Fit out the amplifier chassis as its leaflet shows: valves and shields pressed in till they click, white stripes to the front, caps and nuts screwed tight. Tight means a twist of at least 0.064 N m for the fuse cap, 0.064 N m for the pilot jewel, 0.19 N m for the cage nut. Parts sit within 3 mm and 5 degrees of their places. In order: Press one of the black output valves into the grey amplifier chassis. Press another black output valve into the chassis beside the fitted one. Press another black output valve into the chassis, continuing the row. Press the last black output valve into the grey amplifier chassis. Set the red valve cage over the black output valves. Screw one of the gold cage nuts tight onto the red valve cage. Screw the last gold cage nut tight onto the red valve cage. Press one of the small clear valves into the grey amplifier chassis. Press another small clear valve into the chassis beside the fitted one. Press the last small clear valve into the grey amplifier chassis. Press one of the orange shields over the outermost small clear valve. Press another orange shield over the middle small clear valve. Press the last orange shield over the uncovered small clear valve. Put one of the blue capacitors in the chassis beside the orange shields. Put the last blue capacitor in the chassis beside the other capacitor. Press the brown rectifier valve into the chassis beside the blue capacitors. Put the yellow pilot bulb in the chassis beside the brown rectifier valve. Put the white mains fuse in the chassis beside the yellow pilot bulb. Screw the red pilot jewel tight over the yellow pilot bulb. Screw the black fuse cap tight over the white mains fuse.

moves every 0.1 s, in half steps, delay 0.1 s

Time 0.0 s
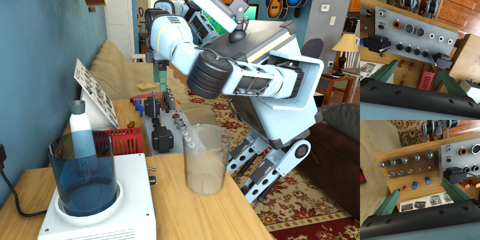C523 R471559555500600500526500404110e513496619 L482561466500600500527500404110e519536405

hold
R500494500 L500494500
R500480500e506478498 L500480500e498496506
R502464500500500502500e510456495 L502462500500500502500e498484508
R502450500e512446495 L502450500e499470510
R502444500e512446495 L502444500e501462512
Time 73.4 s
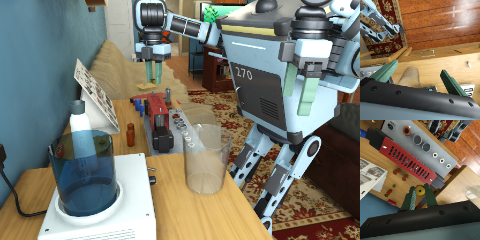C523 R479555458500600501591500459024e473505534 L560542370499600500485500401110e626518344

R513558473498472500500
R504572492498490500500e494532492
R502570498e494530500
R500554500500500500500e496524500
R500538502
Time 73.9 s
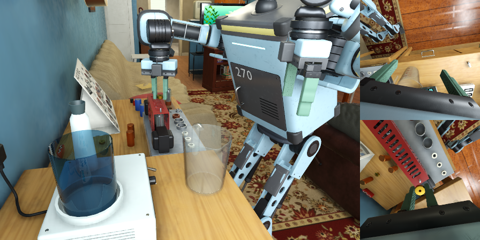C523 R484569450500600500599500485024e472512526 L560542370499600500485500401110e626518344

R500516500
hold
hold
hold
R500502500
R500508502
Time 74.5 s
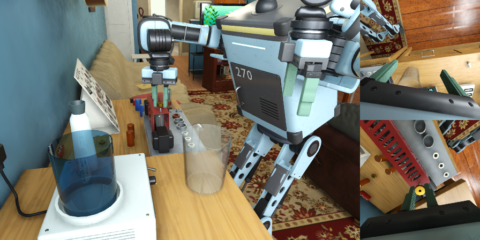C523 R484574450500600500599500485024e472515526 L560542370499600500485500401110e626518344

R500514502
R500516502
R500510500
hold
hold
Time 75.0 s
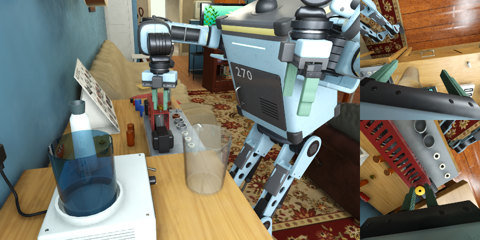C523 R484577451500600500599500485024e471516526 L560542370499600500485500401110e626518344

R500508500500516500500
R500514500500534500500
R502512500500550500500
R500506500500564500500
R500504500500584500500e500494500
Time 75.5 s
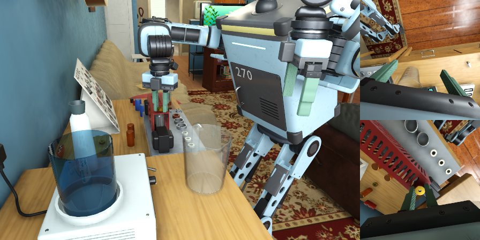C523 R484579450500600500593500463023e471517526 L560542370499600500485500401110e626518344

R500504500500600500500
R500504500500608500504
R502504500500610500500e502490498
R500504500500608500500
R500504500500608500500
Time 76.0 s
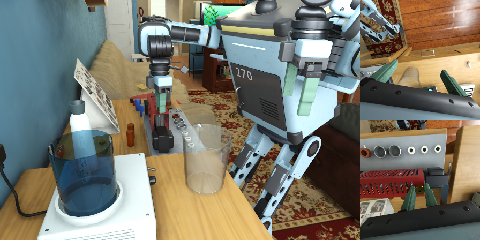C523 R484579450500600500529500404022e471515526 L560542370499600500485500401110e626518344

R500504500500608500500
R502502500500608500500e502490498
R502502500500608500500
R502502500500608500500
R502502500500606500500e502488498
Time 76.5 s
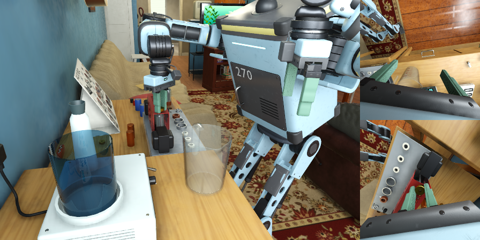C523 R484579450500600500434500425022e472513526 L560542370499600500485500401110e626518344

R502502500500608500500
R500502500500608500500
R500502500500608500500
R500502500500608500500e502488500
R500502500500606500500
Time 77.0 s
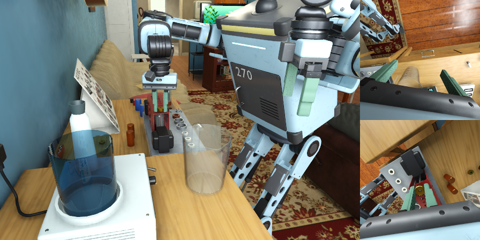C523 R484579450500600500401500515022e472511526 L560542370499600500485500401110e626518344

R500502500500606500500
R500502500500608500500e504484496
R500502500500608500500
R500504500500606500500
R500502500500608500500
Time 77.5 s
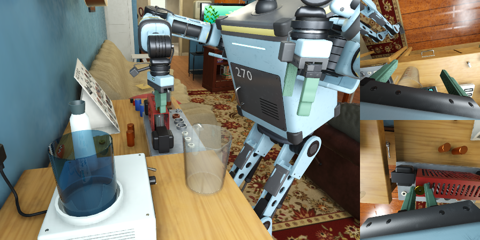C523 R484579450500600500459500591022e473507525 L560542370499600500485500401110e626518344

R500502500500608500500e506482492
R500502500500608500500
R500502500500608500500
R500502500500608500500
R500502500500600500500
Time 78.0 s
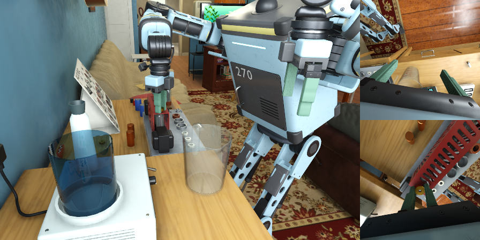C523 R484579451500600500555500583022e474503524 L560542370499600500485500401110e626518344

R500502500500562500500
hold
R500502500500504500500
hold
hold
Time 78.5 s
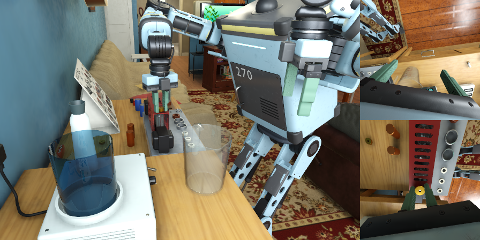C523 R484579451500600500588500548022e475501524 L560542370499600500485500401110e626518344

R500502500500498500515
R500502500500498500511
hold
hold
R500500500500492500500
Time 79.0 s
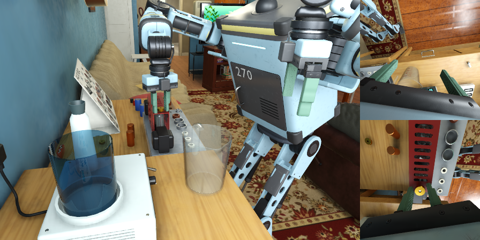C523 R484579451500600500588500548033e475501524 L560542370499600500485500401110e626518344

R500498500500454500500
R500498500500410500500e498506500
R500498500500390500500
R500500500500386500500
R500500500500388500500
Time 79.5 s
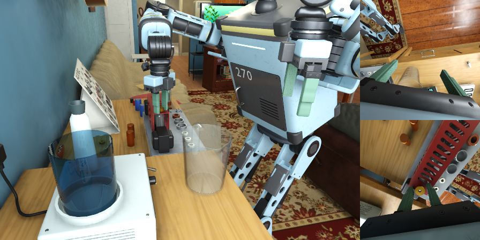C523 R484579451500600500549500587033e474503524 L560542370499600500485500401110e626518344

R500502500500388500500
R498500500500388500500
R500500500500386500500e498508502
R500500500500386500500
R500500500500386500500
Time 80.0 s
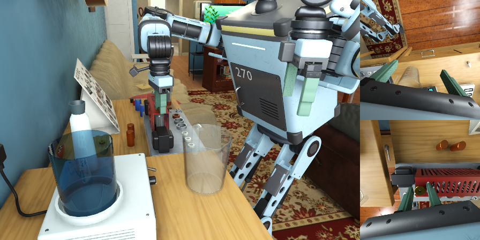C523 R484579450500600500449500586033e473507525 L560542370499600500485500401110e626518344

R500502500500388500500
R500500500500388500500
R500500500500386500500e498508502
R500500500500388500500
R500500500500386500500
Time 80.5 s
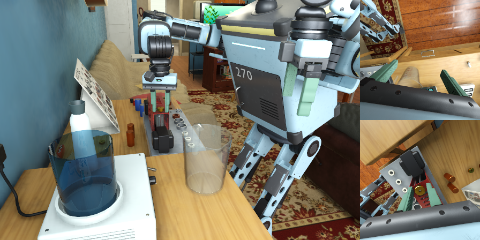C523 R484579450500600500400500497033e472511525 L560542370499600500485500401110e626518344

R500500500500388500500
R500500500500386500500e498510504
R500500500500386498500
R500500500500386498500e500504498
R498500500500388500500
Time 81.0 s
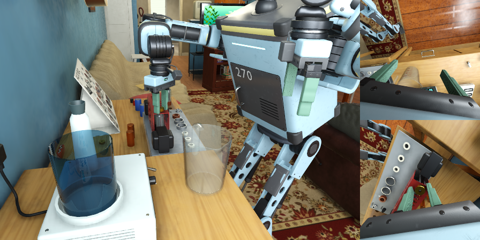C523 R484579450500600500454500411033e472514526 L560542370499600500485500401110e626518344

R500500498500388500500
R502502500500386500500
R500500500500386500500
R500500500500386500500e500500500
R500500500500388500500
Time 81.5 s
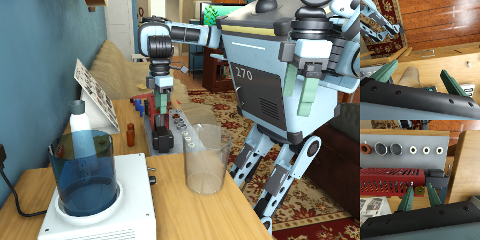C523 R484579450500600500554500416033e471517526 L560542370499600500485500401110e626518344

R500500500500396500500
R500500500500434500500
R500500502500476500500
hold
R500500500
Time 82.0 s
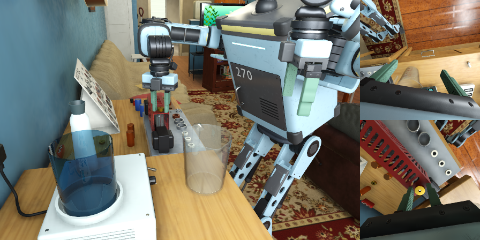C523 R484579451500600500596500472033e471517526 L560542370499600500485500401110e626518344

R500500498500500500485
hold
R502502500
hold
hold
R502502500500500500494
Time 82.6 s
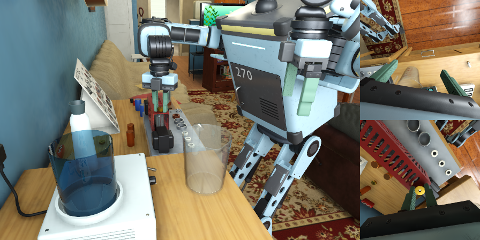C523 R484579450500600500596500472023e471517526 L560542370499600500485500401110e626518344

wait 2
R502502500500544500500
R502502500500588500500
R502502500500604500500e502488496
R502502500500606500500
R500502500500606500500
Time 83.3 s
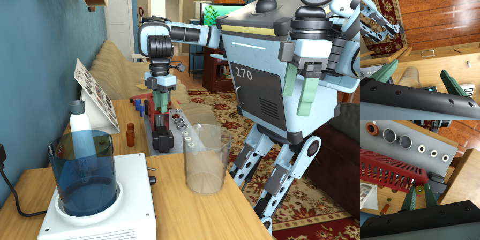C523 R484579450500600500564500423022e471516526 L560542370499600500485500401110e626518344

R500502500500606500500
R500502500500606500500
R502502500500606500500e502488496
R502502500500606500500
R502502498500606500500
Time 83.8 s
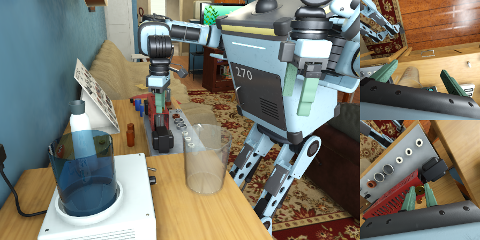C523 R484579450500600500471500404022e472514526 L560542370499600500485500401110e626518344

R500502500500606500500
R500502500500604500500
R500502500500604500500e502488498
R500502500500606500500
R500502500500606500500
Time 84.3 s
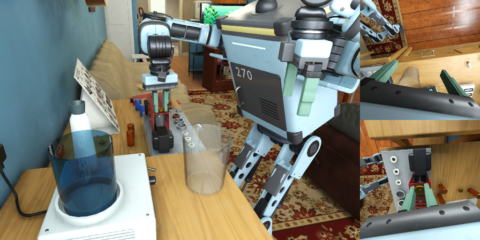C523 R484579450500600500404500471022e472512526 L560542370499600500485500401110e626518344

R500502500500604500500
R500502500500604500500e502488500
R500502500500606500500
R500502500500604500500
R500502500500606500500e504486494
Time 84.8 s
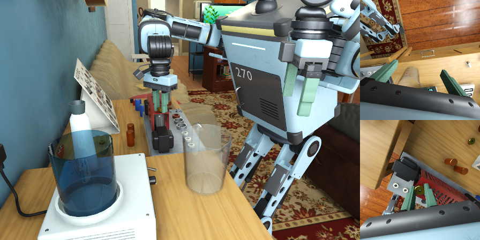C523 R484579451500600500423500564022e473509525 L560542370499600500485500401110e626518344

R500502498500606500500
R500502500500604500500
R500502500500604500500
R500502500500606500500e506480494
R500502500500606500500
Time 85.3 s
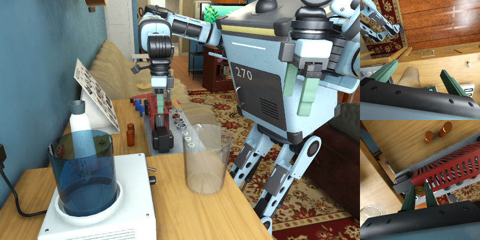C523 R484579450500600500510500599022e473506525 L560542370499600500485500401110e626518344

R500502500500604500500
R500502500500604500500
R500502500500598500500
R500502500500562500500
R500502500500524500500
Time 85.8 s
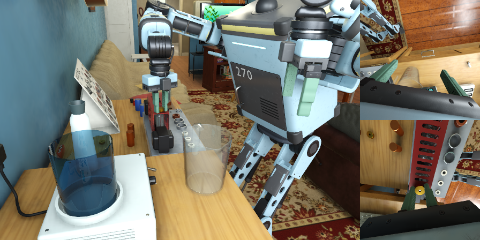C523 R484579450500600500585500552022e475502524 L560542370499600500485500401110e626518344

hold
hold
R500502500500498500515
R500502500500498500511
hold
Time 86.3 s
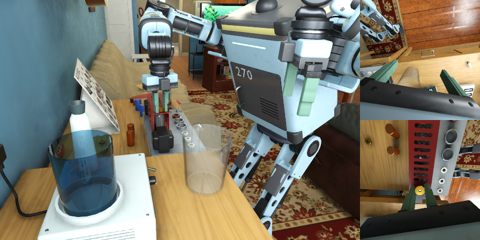C523 R484579450500600500588500548029e475501524 L560542370499600500485500401110e626518344

hold
R500498500500492500500
R500498500500452500500
R500498500500410500500
R500500500500392500500e496514500
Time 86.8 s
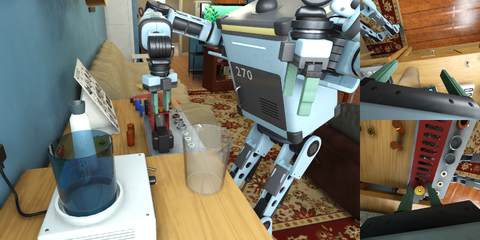C523 R484579450500600500574500568033e475502524 L560542370499600500485500401110e626518344

R500500500500388500500
R500500500500386500500
R500500500500386500500
R500502500500386500500e496514504
R500502500500388500500
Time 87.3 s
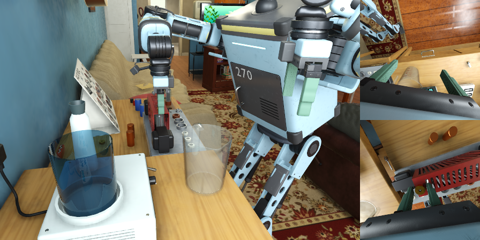C523 R484579450500600500477500597033e473507525 L560542370499600500485500401110e626518344

R500500500500388500500
R500500500500388500500e498508502
R500500500500386500500
R500500500500386500500
R500500500500386500500
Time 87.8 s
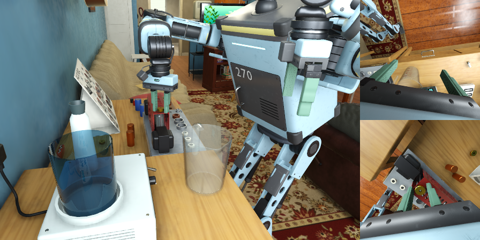C523 R484579450500600500404500529033e472510525 L560542370499600500485500401110e626518344

R500500500500386500500e498510502
R500500500500386500500
R500500500500386498500
R500500500500386498500e498510504
R498500500500388500500
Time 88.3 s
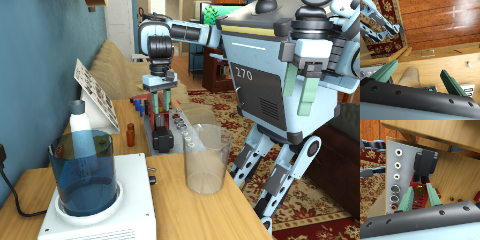C523 R484579450500600500428501430033e472513526 L560542370499600500485500401110e626518344

R500500500500388500500
R502500500500386500500e500504498
R500500500500386500500
R500500500500388500500
R500502500500388500500
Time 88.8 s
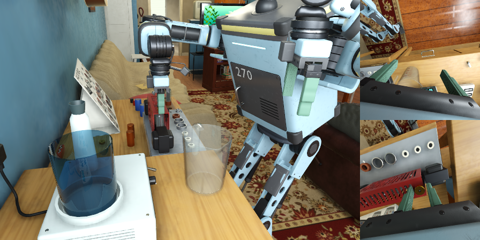C523 R484579450500600500525500403033e472515526 L560542370499600500485500401110e626518344

R498500498500386500500
R500500500500386500500e500502498
R500500500500394500500
R500500500500434500500
hold
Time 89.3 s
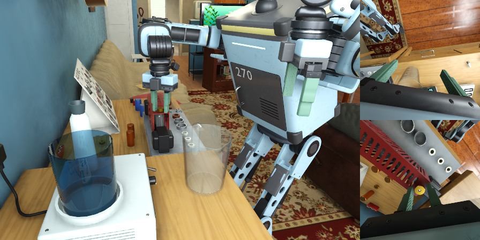C523 R484579450500600500595500468033e471517526 L560542370499600500485500401110e626518344

R500500500500496500500
hold
hold
R500500500500502500485
hold
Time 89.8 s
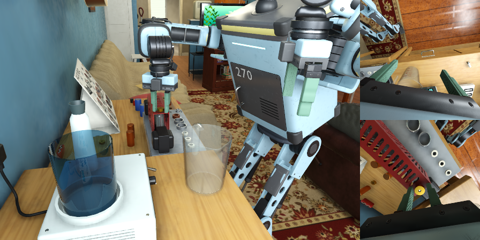C523 R484579450500600500596500473033e471518526 L560542370499600500485500401110e626518344

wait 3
R500500500500500500494
hold
hold
R500500500500542500500
R500500500500586500500
R500498500500604500500e502488498
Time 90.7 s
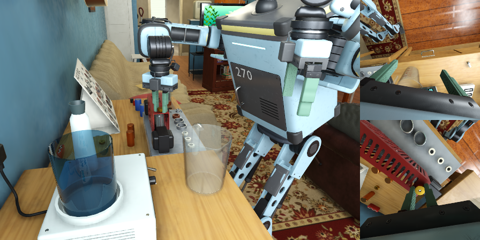C523 R484579450500600500588500452022e471518526 L560542370499600500485500401110e626518344

R502498500500604500500
R502498500500606500500
R502498500500606500500
R502498500500606500500e500492500
R502498500500606500500
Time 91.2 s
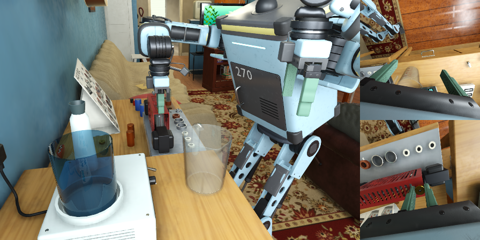C523 R484579450500600500509500400022e471516526 L560542370499600500485500401110e626518344

R502498500500604500500
R502498500500604500500e502488500
R502498500500606500500
R502498500500606500500
R500498500500604500500e502488498
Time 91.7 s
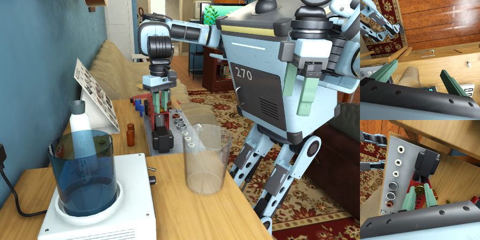C523 R484579450500600500422500437022e472513526 L560542370499600500485500401110e626518344

R500500500500604500500
R500498500500606500500
R500498500500606500500
R500498500500604500500e504482498
R500500500500604500500
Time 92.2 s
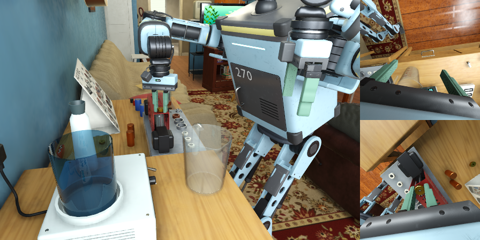C523 R484579451500600500404500529022e472511526 L560542370499600500485500401110e626518344

R500500500500606500500
R500500500500606500500
R500500500500606500500
R498500500500606500500e504484496
R498498500500604500500
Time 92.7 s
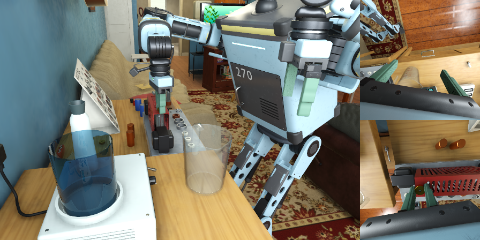C523 R484579451500600500472500596022e473508525 L560542370499600500485500401110e626518344

R498498500500604500500
R498498500500606500500
R498498500500606500500e506480496
R498498500500606500500
R498498500500598500500
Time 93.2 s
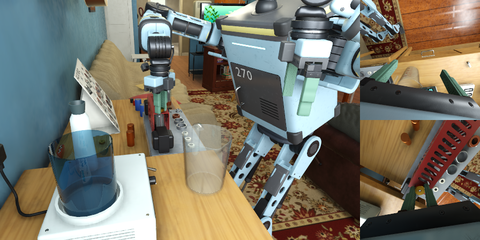C523 R484579450500600500564500577022e474504524 L560542370499600500485500401110e626518344

R500498500500560500500
R500498500500522500500
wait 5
R500496502
hold
hold
hold
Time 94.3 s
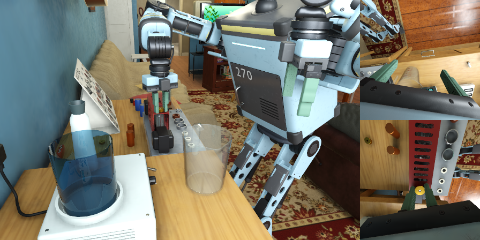C523 R484579450500600500587500548022e475502524 L560542369499600500485500401110e626518344

R500496500500500500515
R500496500500500500511
hold
hold
R500502500502474500500
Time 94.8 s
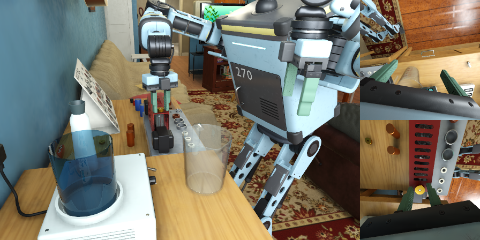C523 R484579450500600500587500548033e475501524 L560542370499600500485500401110e626518344

R500500502500430500500
R500500502500398500500
R500500500500388500500e496512504
R500500500500388500500
R500498500500388500500
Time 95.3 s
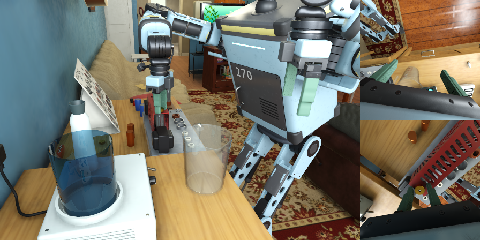C523 R484579451500600500530500595033e474504524 L560542370499600500485500401110e626518344

R500500500500386500500
R500502500500386500500
R500500500500386500500e498508502
R500500500500386500500
R500498498500386500500
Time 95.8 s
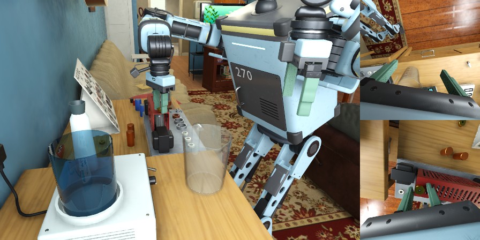C523 R483579451500600500431500573033e473509525 L560542370499600500485500401110e626518344

R500500500500388500500
R498500500500388500500e498508502
R500502500500386500500
R500500500500386500500
R500500500500388498500
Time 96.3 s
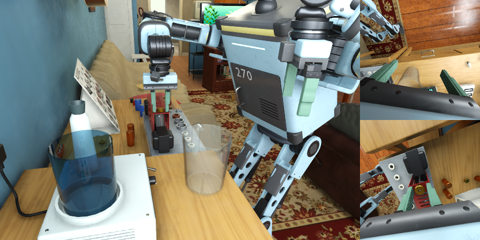C523 R484579450500600500403500476033e472512525 L560542370499600500485500401110e626518344

R500500500500388498500e500504500
R500500500500386500500
R500498500498386500500
R500502502500388500500
R500500500500388500500
